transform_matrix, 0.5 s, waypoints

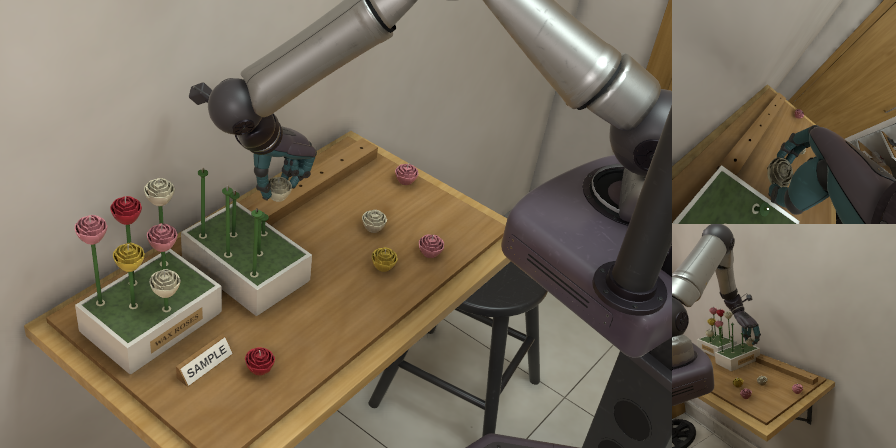R 490 300 921, 0 1 -100, 23 -97 0, 35, tips 15 21 124, 23 71 125, 6 72 125, -10 41 57, -22 41 52. Base. Camera -476 985 1848, 58 -49 -65, -59 -80 7
matrix: 0.972 0.233 0.003 0.490 0.233 -0.972 0.005 0.300 0.004 -0.004 -1.000 0.921; gripper: 0.035; thumb: 0.015 0.021 0.124; index: 0.023 0.071 0.125; middle: 0.006 0.072 0.125; ring: -0.010 0.041 0.057; little: -0.022 0.041 0.052
base: 0.000 0.000 0.000

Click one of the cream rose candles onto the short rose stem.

matrix: 0.985 0.174 -0.006 0.469 0.174 -0.985 -0.001 0.339 -0.006 0.000 -1.000 0.949; gripper: 0.020; thumb: 0.015 0.035 0.121; index: 0.023 0.064 0.124; middle: 0.006 0.064 0.123; ring: -0.011 0.043 0.056; little: -0.022 0.042 0.051
